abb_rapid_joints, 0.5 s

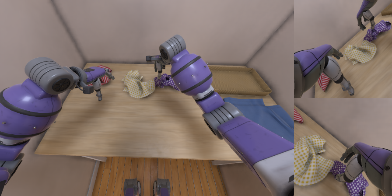R joints 68 13 -35 91 17 -88 31, 602 -62 927, -1 0 -100, 100 8 -1, 46, tips 15 16 124, 24 77 126, 6 77 125, -10 40 66. L joints 42 43 -16 132 36 -83 27, 469 187 962, 13 -4 -99, -96 26 -14, 96, tips 15 12 123, 24 -106 124, 6 -106 125, -10 -41 66. Torso joints 444. Base. Head 0 54. Camera 154 0 1318, 58 0 -81, 0 -100 0
T_ROB_R: MoveAbsJ [68.2,12.7,-35.3,91.5,17.2,-88.4,30.9], vmax, fine, tool0;
T_ROB_R: g_MoveTo 45.8;
T_ROB_R: Set_thumb [14.7,16.4,124.2];
T_ROB_R: Set_index [23.8,77.1,125.6];
T_ROB_R: Set_middle [6.5,77.3,125.2];
T_ROB_R: Set_ring [-9.9,40.2,66.3];
T_ROB_L: MoveAbsJ [42.2,43.3,-16.3,132.3,36.2,-83.4,26.5], vmax, fine, tool0;
T_ROB_L: g_MoveTo 96.0;
T_ROB_L: Set_thumb [15.1,12.0,123.0];
T_ROB_L: Set_index [23.6,-105.8,124.2];
T_ROB_L: Set_middle [6.3,-106.4,125.3];
T_ROB_L: Set_ring [-9.7,-40.5,66.4];
Set_torso [444.1];
Set_base [0.0,0.0,0.0];
Set_head [0.0,54.4];

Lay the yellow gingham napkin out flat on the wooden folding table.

T_ROB_R: MoveAbsJ [76.9,2.4,-41.1,61.1,14.7,-76.7,37.0], vmax, fine, tool0;
T_ROB_R: g_MoveTo 45.4;
T_ROB_R: Set_thumb [14.7,16.6,124.3];
T_ROB_R: Set_middle [6.7,77.6,125.5];
T_ROB_R: Set_ring [-9.9,40.9,66.0];
T_ROB_L: MoveAbsJ [42.1,43.2,-16.3,132.2,36.2,-83.3,26.5], vmax, fine, tool0;
T_ROB_L: Set_thumb [15.5,12.6,122.8];
T_ROB_L: Set_index [24.1,-106.8,124.0];
T_ROB_L: Set_middle [6.8,-106.3,125.6];
T_ROB_L: Set_ring [-9.7,-40.6,66.5];
